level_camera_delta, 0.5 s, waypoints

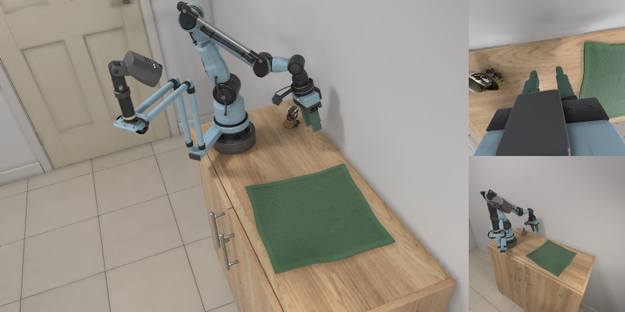R 171 818 1124, 23 97 -8, 36 -16 -92, 36. Camera 910, -6 63 77, 99 10 0

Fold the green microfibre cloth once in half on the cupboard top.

R535547396501516503500
